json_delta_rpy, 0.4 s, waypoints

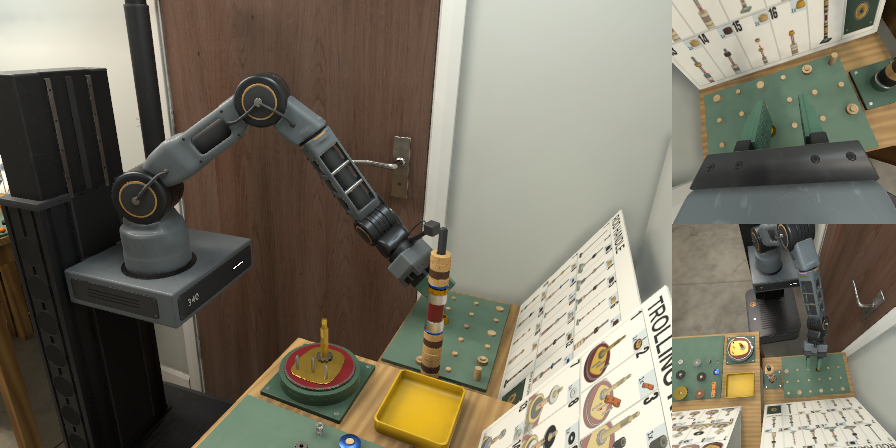R 661 114 99, 81 -20 -56, -24 -97 0, 36. Base. Camera 761 -742 567, -33 87 -37, 93 36 1

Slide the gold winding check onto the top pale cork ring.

{"arm": {"position": {"x": 5.7, "y": 44.5, "z": -50.6}, "rotation": {"roll": 0.0, "pitch": 0.0, "yaw": 2.3}}}
